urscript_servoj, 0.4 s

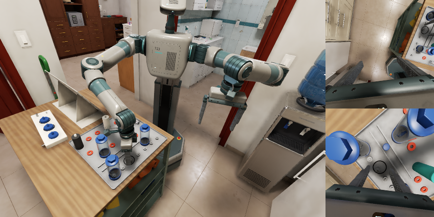R joints 86 12 -107 71 -89 72 -51, 688 -36 44, 0 0 -100, -93 -36 0, 74. L joints 94 55 -79 103 -84 103 -131, 587 347 297, 0 0 -100, 0 -100 0, 128. Torso joints 756. Base. Camera 1125 201 727, -79 -15 -60, -24 97 8
servoj([1.4953, 0.2070, -1.8638, 1.2426, -1.5460, 1.2553, -0.8956]) # right
rq_move(108) # right
servoj([1.6477, 0.9554, -1.3835, 1.7950, -1.4716, 1.8027, -2.2857]) # left
rq_move(0) # left
set_torso([0.756])
set_base([0.000, 0.000, 0.0000])

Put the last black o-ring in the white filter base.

servoj([1.4958, 0.2124, -1.8642, 1.2469, -1.5470, 1.2546, -0.8963]) # right
set_base([0.000, 0.000, 0.0003])
